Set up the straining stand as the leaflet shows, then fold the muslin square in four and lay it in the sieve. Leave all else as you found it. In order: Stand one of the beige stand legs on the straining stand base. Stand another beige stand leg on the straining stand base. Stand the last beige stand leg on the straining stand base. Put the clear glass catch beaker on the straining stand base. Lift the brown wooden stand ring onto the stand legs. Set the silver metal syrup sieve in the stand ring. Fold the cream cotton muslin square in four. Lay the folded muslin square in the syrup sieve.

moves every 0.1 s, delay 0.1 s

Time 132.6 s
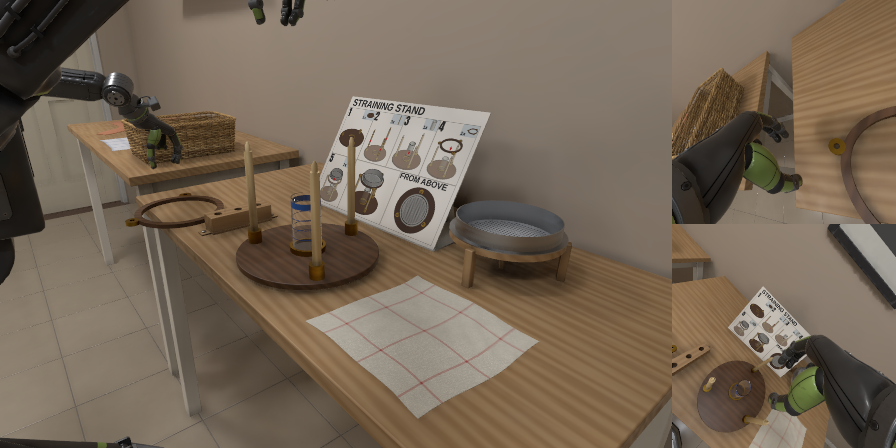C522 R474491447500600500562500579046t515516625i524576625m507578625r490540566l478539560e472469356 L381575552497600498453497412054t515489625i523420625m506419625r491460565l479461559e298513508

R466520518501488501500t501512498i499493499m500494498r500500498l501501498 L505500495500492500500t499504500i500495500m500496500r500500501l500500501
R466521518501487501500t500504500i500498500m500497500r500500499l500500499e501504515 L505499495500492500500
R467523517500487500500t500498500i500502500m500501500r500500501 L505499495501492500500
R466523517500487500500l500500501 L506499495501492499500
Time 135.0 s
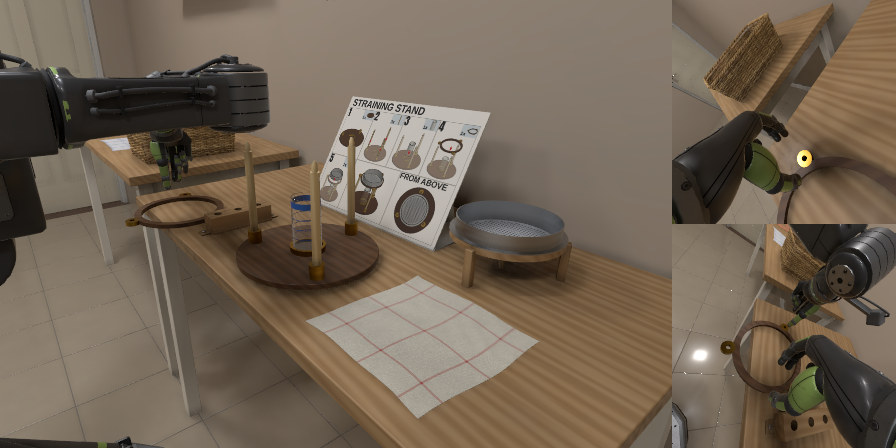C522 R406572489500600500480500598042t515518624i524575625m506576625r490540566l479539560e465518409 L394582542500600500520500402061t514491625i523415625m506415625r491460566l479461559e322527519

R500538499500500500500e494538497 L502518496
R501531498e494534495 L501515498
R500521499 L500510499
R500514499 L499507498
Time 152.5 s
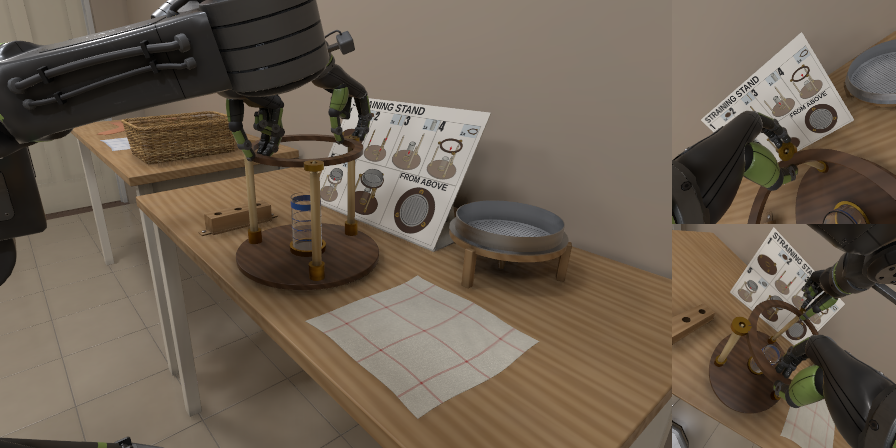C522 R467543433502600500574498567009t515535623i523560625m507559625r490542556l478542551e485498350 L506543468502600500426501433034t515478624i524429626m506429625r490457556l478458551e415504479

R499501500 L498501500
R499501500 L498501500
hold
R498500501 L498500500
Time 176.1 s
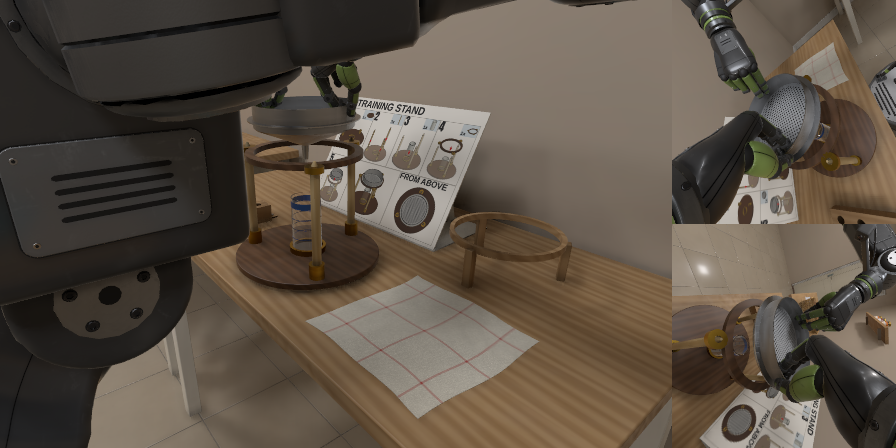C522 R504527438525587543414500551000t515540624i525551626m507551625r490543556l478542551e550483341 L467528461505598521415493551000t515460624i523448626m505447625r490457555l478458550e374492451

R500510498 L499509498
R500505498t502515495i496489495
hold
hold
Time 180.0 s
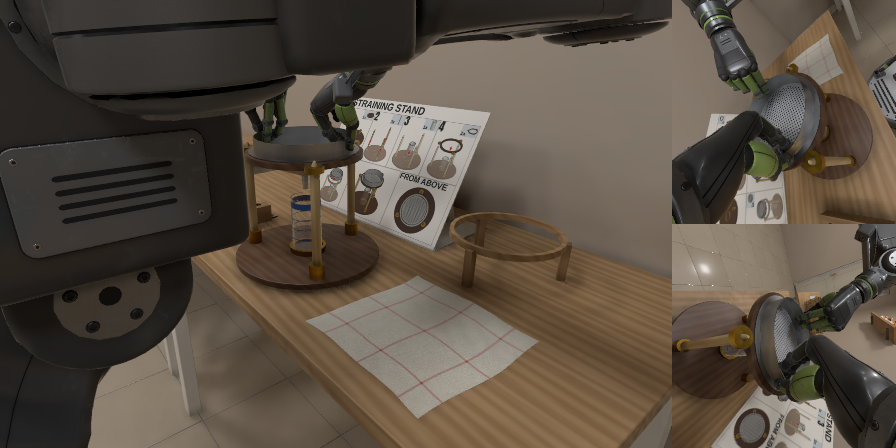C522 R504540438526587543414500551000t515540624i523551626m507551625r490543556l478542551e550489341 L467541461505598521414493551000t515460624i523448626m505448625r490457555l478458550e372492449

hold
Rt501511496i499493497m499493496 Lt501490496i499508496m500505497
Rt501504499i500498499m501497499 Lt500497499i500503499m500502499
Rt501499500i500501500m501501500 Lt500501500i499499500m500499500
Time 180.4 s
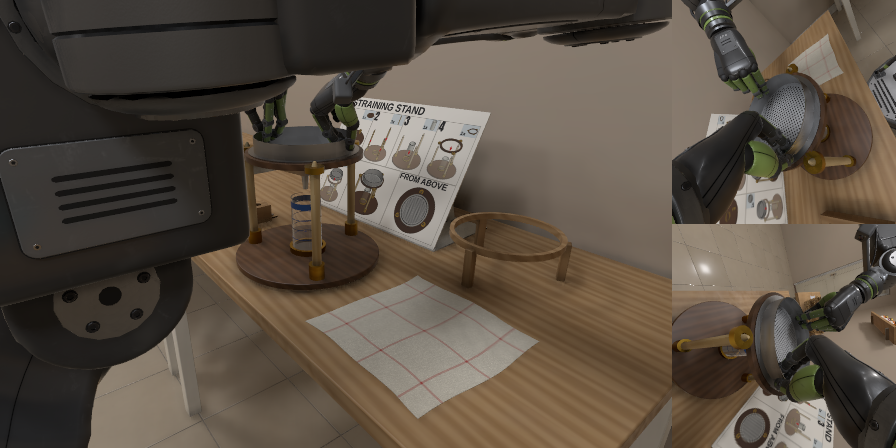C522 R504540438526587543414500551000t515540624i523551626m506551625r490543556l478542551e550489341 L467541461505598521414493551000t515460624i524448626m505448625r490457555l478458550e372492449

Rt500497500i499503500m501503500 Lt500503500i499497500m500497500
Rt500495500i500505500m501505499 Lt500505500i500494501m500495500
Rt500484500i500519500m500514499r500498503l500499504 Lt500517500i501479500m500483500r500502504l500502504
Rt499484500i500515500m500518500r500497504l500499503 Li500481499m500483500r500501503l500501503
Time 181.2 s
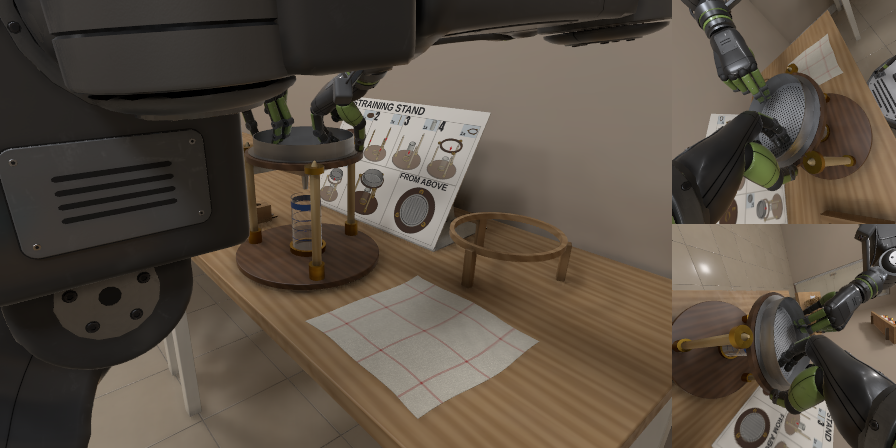C522 R504540438526587543414500551035t515522625i524572626m507572625r490540562l478540555e550489341 L467541461505598521415493551036t515478624i523427625m505428625r490459561l478460555e372492449

Rr500500502 Lr500500502
Rr500500502l500500501 Lr500500502l500500502
Rr500500502l500500501 Lr500500502l500500502
Lr500500502
R500497499l501499501 L499497499
R501495499l501499501 L499495499
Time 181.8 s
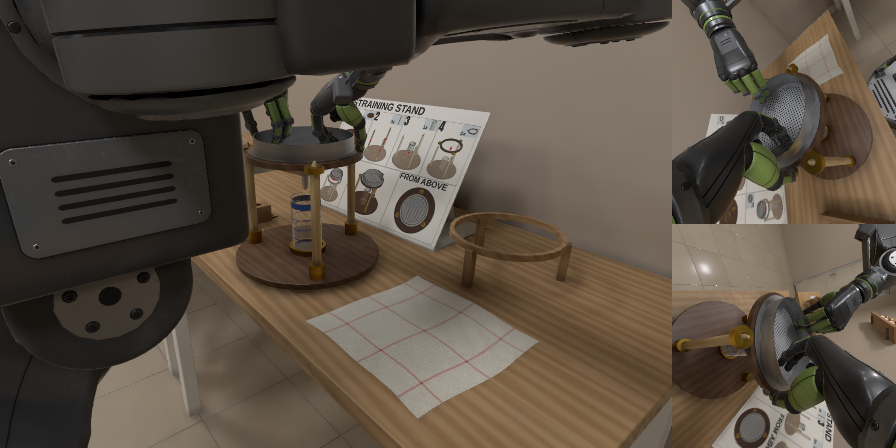C522 R504540438526587543414500551037t515521625i524573626m507573625r490540566l478540559e550489341 L467541461505598521415493551037t515479624i524427625m506427625r490460565l478461559e372492450

R501490499 L499490499
R500485499 L500485499
R500479498 L499479499
R500474497 L499475499
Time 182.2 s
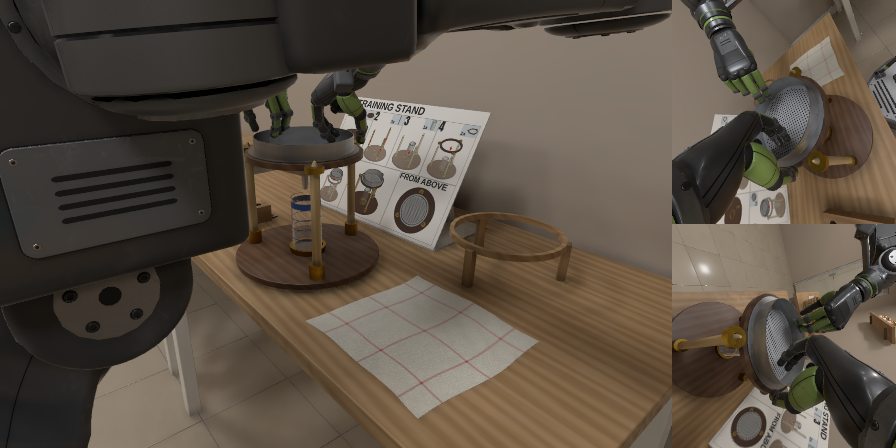C522 R504536438526587543414500551037t515521625i524573626m507573625r490540566l479539560e550488341 L466536461505598521415493551037t515479624i524427625m506427625r490460566l478461559e372492449

R500473497 L499473498
R499474499 L500474498
R499479499 L500480499
R499486499e497491501 L500485499
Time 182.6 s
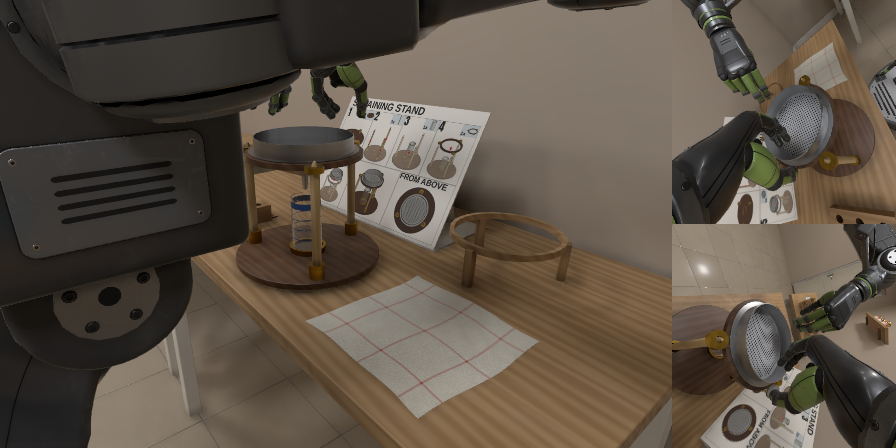C522 R504525438526586543414500551037t515521625i524573626m507573625r490540566l479539560e550483340 L466525461505597522415493551037t515479624i524427625m506427625r490460566l478461559e373492450

R500492499
hold
L500498498
R500499498
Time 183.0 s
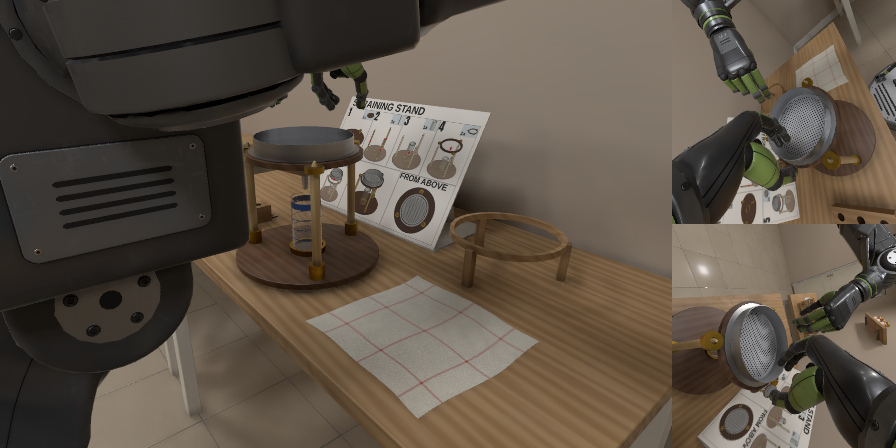C522 R504522438526587543414500551037t515521625i524573626m507573625r490540566l479539560e549481340 L466523461505598521415493551037t515479624i524427625m506427625r490460566l478461559e374493451

B499500500
B491500500
B476500500
B461500500
B451500500
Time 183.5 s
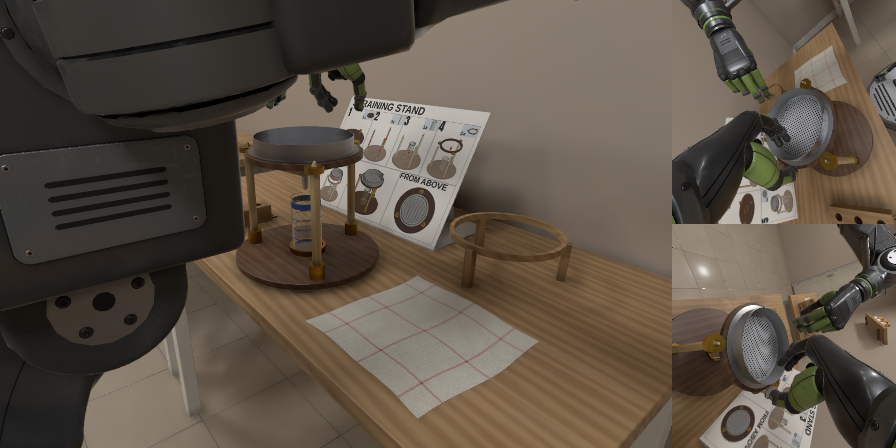C522 R502523436525587543414500551037t515521625i524573626m507573625r490540566l479539560e546480338 L464524460504598521415493552037t515479624i524427625m506427625r490460566l478461559e370492448

B448500500
B453500500
B465500500
B481500499
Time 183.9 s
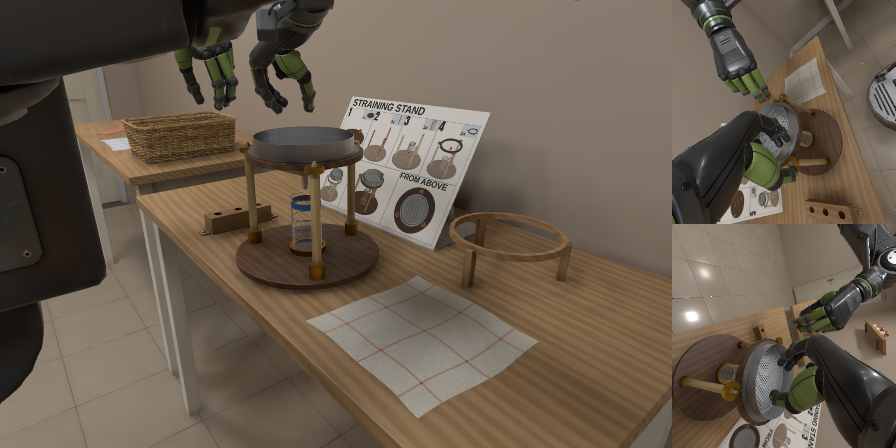C522 R481521422526586544414500551037t515521625i524573626m507573625r490540566l479539560e529480326 L443522445506597522414494551037t515479624i524427625m506427625r490460566l478461559e353492436

hold
hold
hold
hold
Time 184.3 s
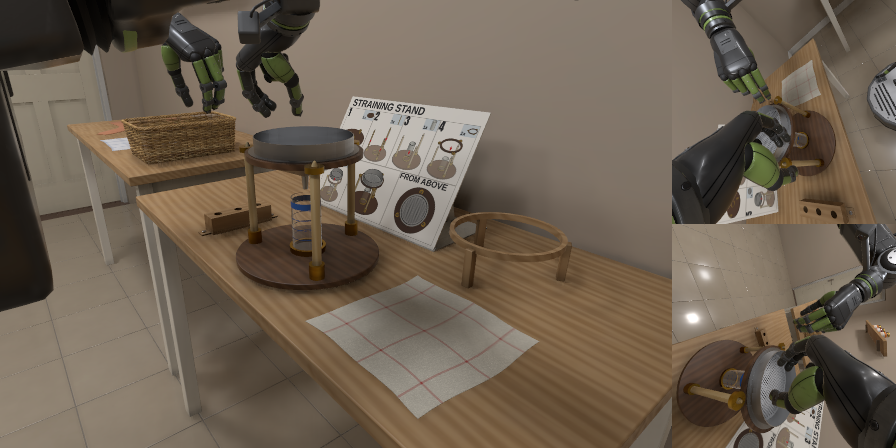C522 R480523421526587543414500552037t515521625i524573626m507573625r490540566l479539560e525481323 L442523444505598521415493552037t515479624i524427625m506427625r490460566l478461559e350493434

hold
hold
hold
hold
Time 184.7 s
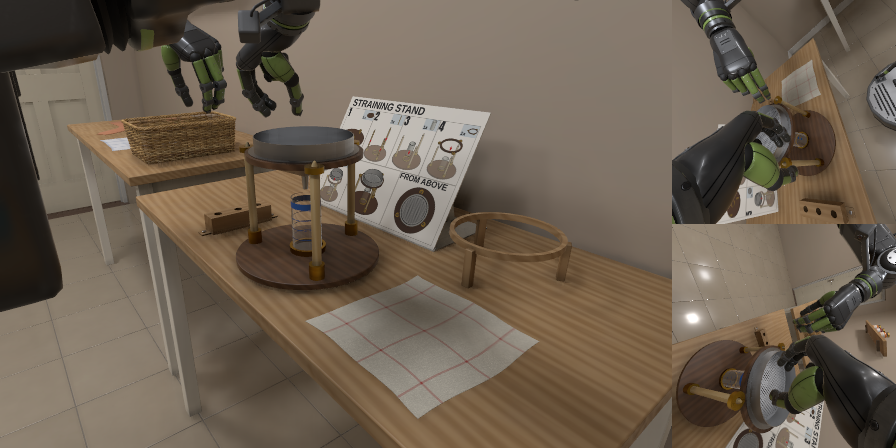C522 R479522420526586543414500551037t515521625i524573626m507573625r490540566l479539560e525480323 L441523443505597522415493552037t515479624i524427625m506427625r490460566l478461559e349492434

hold
R501499498 L501499498t500502500i500499500m500498500
R502499494500502501500t500496500i500503500m500504500 L502498494500498500500t500504500i500497500m500496500
R506499489500505502500 L506498489499496499500m500497500
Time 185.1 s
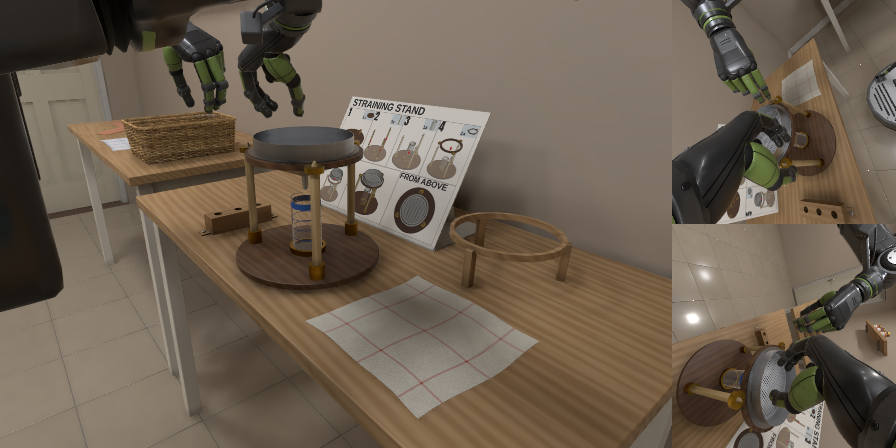C522 R480523421526587543414500551037t515521625i524573626m507573625r490540566l479539560e525481323 L442523444505598521415493552038t514480624i524427625m506427625r490460566l478461559e350493434

R511499483499508503500t500497500 L512499483498494499500
R515500479498511504500 L517501478498493500500
R518501476498513505500i500500499 L520501476498492500500
R519501474498514506500 L522500474497490499500
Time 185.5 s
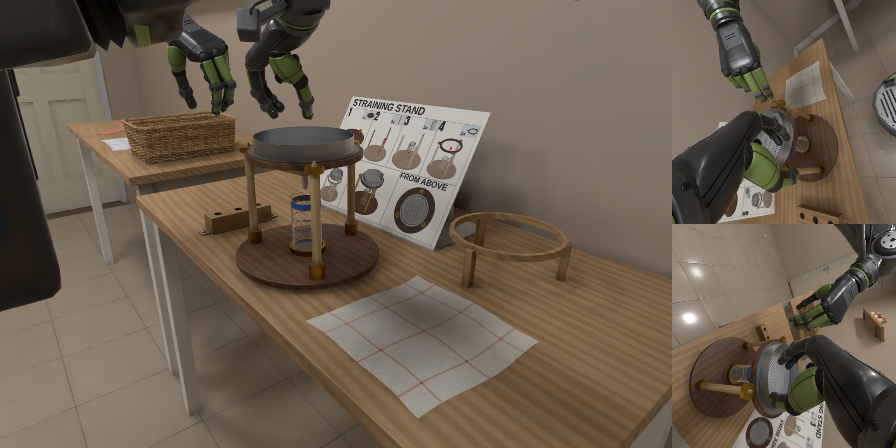C522 R484523414526588539421497561044t515517625i524576626m507577625r490540566l479539560e528480316 L446523438504598519411495545044t514483624i524424625m506424625r490460566l478461559e353493436

R520500472498514506500e510493473 L522499473497490499500
R520500472498514505500 L521498473497490500500
R520500473497515505500 L521498473497490500500
R520500474497515506500 L522499473497489499500
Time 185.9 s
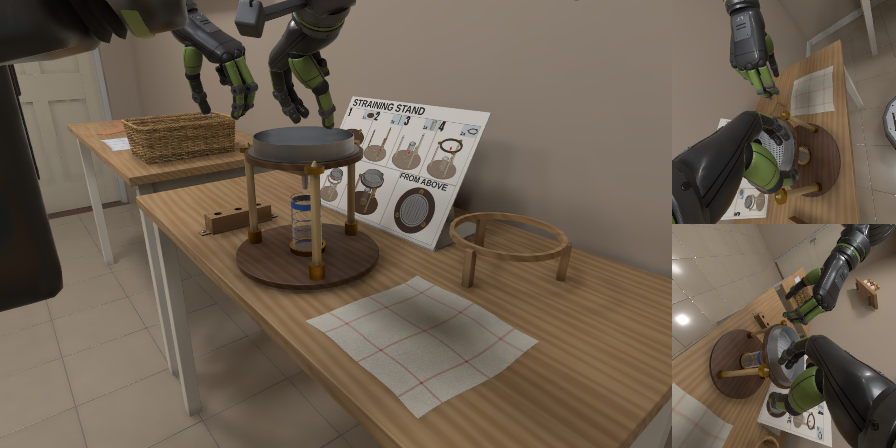C522 R493524403526591531436493576044t515517625i524576625m507577625r490540566l479539560e533477304 L456524427502599516405497531044t514483624i524424625m506424625r490460566l478461559e362494441

R520501474498514506500 L523500473497489499500
R519501473498514505500 L523500474497490499500
R520501473497514505500 L522500474497490499500
R520501473498514506500e503498472 L521500473497490499500e540498508
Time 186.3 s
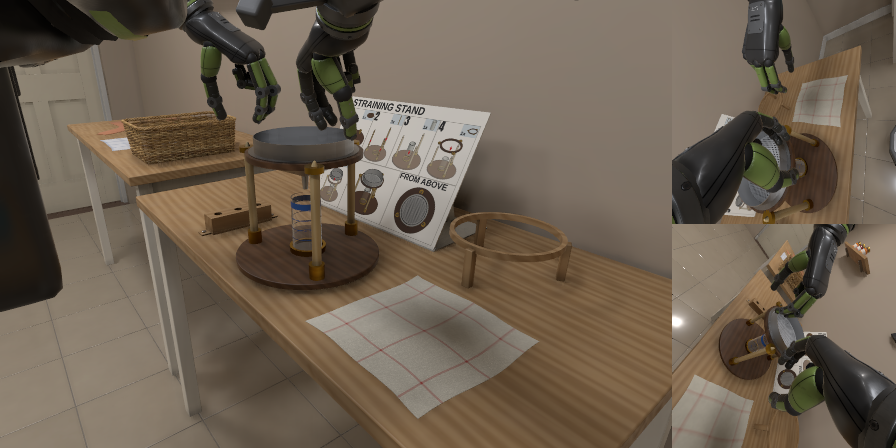C522 R501524392524595522454491589044t515517625i524576625m507577625r490540566l479539560e536478292 L466524415500599511401499516044t514483624i524424625m506424625r490460566l478461559e376496447

R519501472498515506500 L521500473497490500500
R519501471498515505500 L521499473497490500500
R520501472497514505500 L519499474497489499500
R520501473497514506500 L517500477497489499500
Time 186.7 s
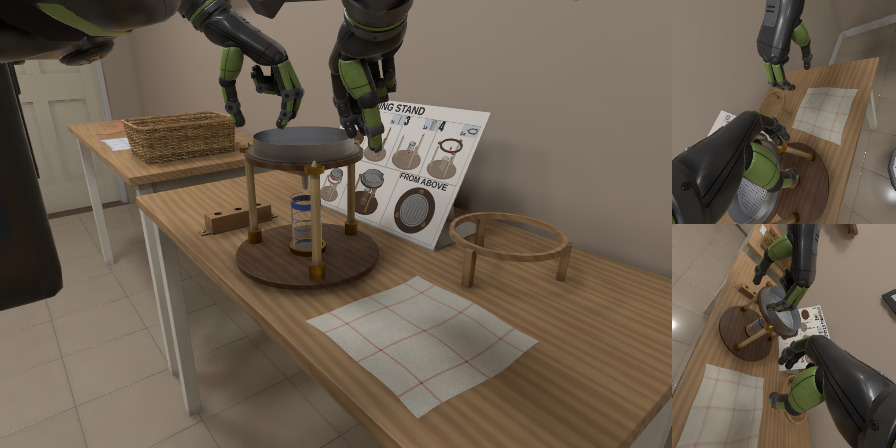C522 R508525381520597515473490596044t515517625i524576625m507577625r490540566l479539560e537478279 L474524406499600507400499503044t514483624i524424625m506424625r490460566l478461559e394495449

R520500473498514506500 L516502480497489499500
R520500473498514505500 L515504482497489499500
R518501476498514505500 L515506483497490500500
R515501480497514506500 L515511484498491500500
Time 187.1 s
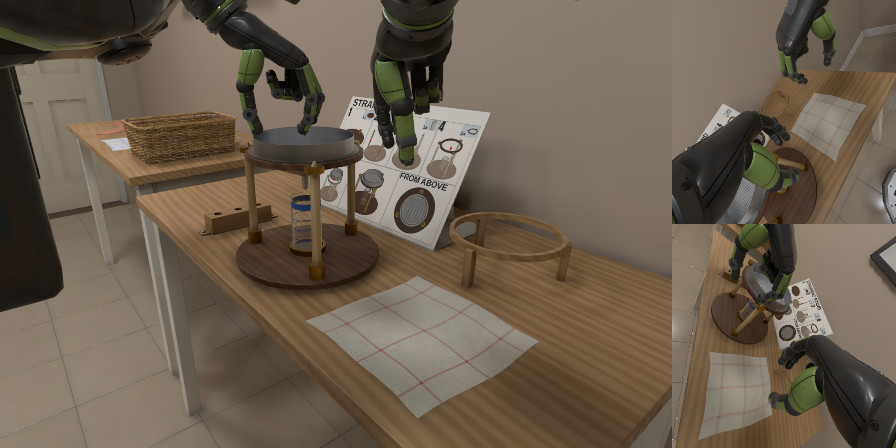C522 R518526368513599508497492600044t515517625i524576625m507577625r490540566l479539560e536480267 L482525395500600502401500485044t514483624i524424625m506424625r490460566l478461559e410496448

R513501483497515506500e496498487 L517517486499493500500
R512501485498515505500 L517522488500495500500e525509492
R509503487498514505500 L514526492500497500500
R509504487498514505500 L512528496500497500500
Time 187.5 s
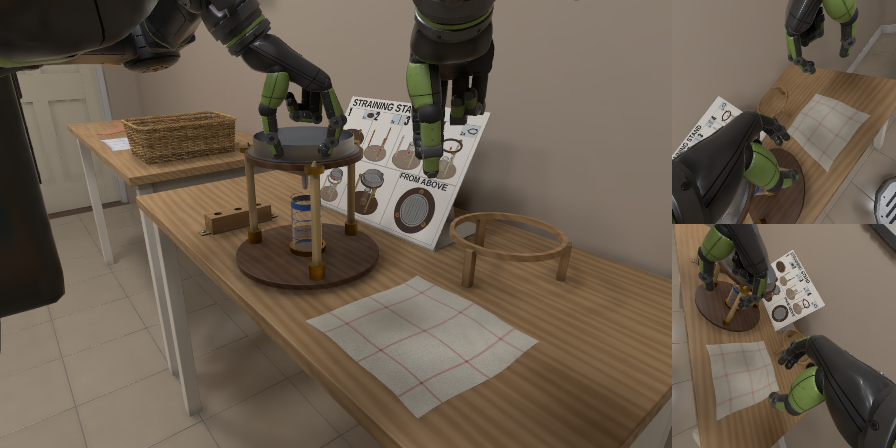C522 R524527360506600503520496598044t515517625i524576625m507577625r490540566l479539560e535480260 L490533389499600500403499474044t514483624i524424625m506424625r490460566l478461559e423499445

R512513484497514504500 L510533500500497500500
R515520481498514502500 L509532503500497500500
R511531484499513501500 L507533505500496500500
R506539491499512501500 L506532505500496500500e500516497
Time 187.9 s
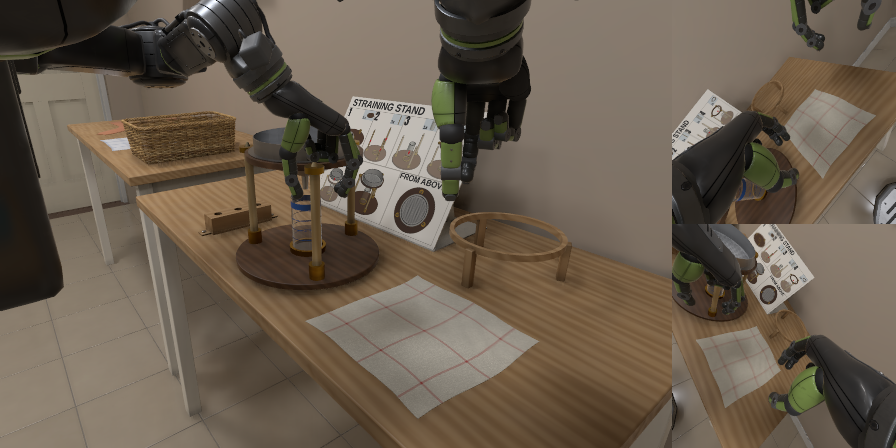C522 R530533353500600499540501592044t515517625i524576625m507577625r490540566l479539560e534482255 L495546389498600500405498470044t514483624i524424625m506424625r490460566l478461559e426506443

R501543499499513500500 L505532505500497500500
R497544504499513500500 L505532505500497500500
R496543507499513500500 L504533505
R496544506499512500500e507519523 L503533504
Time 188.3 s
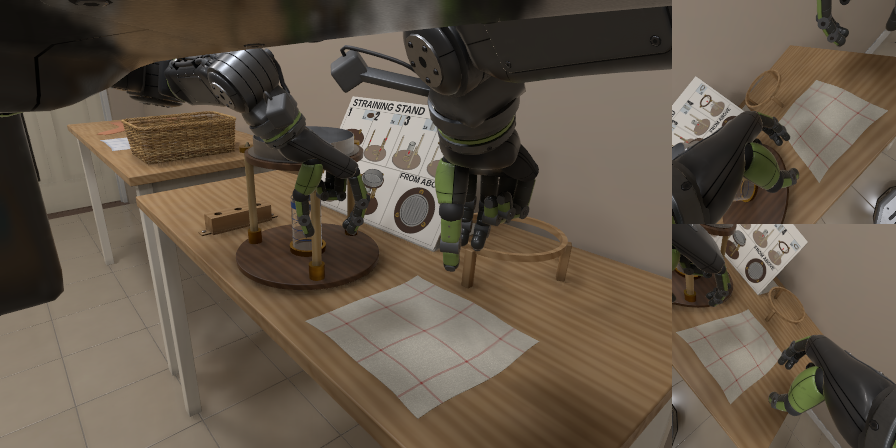C522 R531551351498600498557502582044t515517625i524576625m507577625r490540566l479539560e535490258 L498561391498600499406498465044t514483624i524424625m506424625r490460566l478461559e426514442

R496544505 L502533503
R496543504500502500500 L502532502e497513497
R496543503 L502532502
R496542503 L501532503
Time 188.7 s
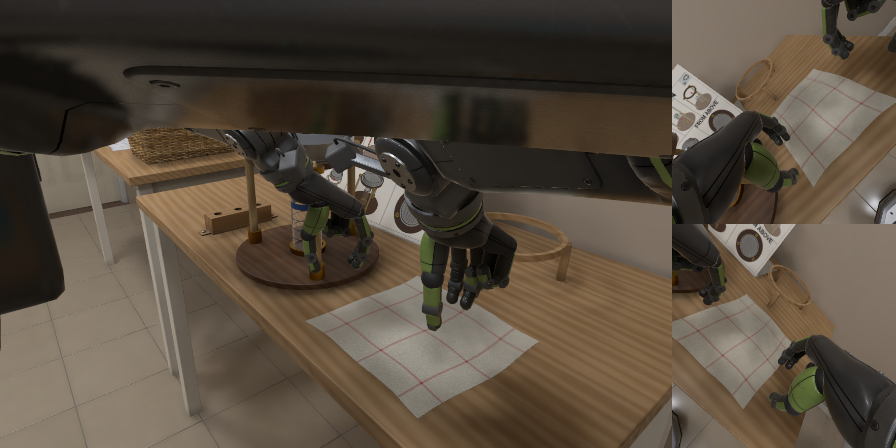C522 R530570354497600497565504576044t515517625i524576625m507577625r490540566l479539560e537500265 L499575393498600499407498464044t514483624i524424625m506424625r490460566l478461559e424521440

R496538502 L500528502
R497531502e499517509 L500523501
R497522501 L501516501
R497514501 L500510500
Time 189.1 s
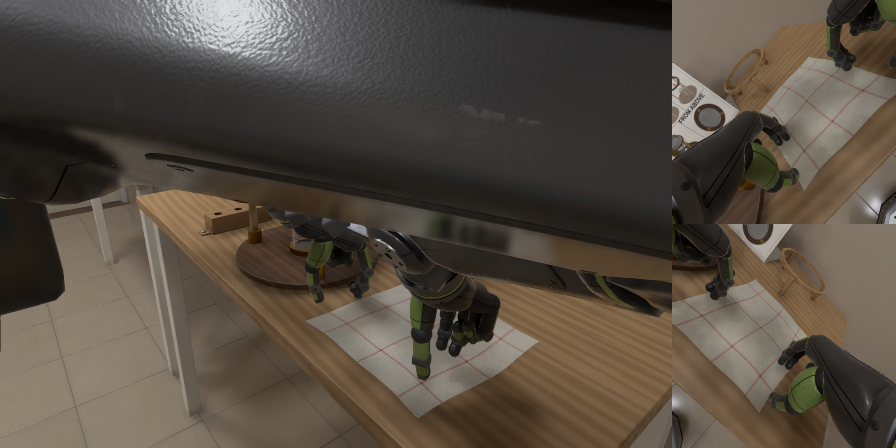C522 R529586355497600497565504576044t515517625i524576625m507577625r490540566l479539560e537509269 L500587393498600499407498464044t514483624i524424625m506424625r490460566l478461559e423527438

R498506500 L499504500
hold
hold
hold
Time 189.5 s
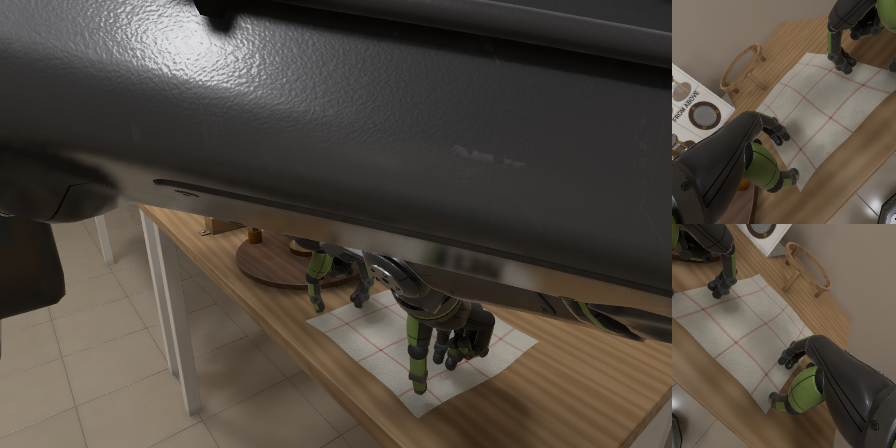C522 R529591355498600497565504576044t515517625i524576625m507577625r490540566l479539560e537512270 L500591394498600499407498464044t514483624i524424625m506424625r490460566l478461559e423529438

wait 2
R500499500
R500500501
hold
R499499500
hold
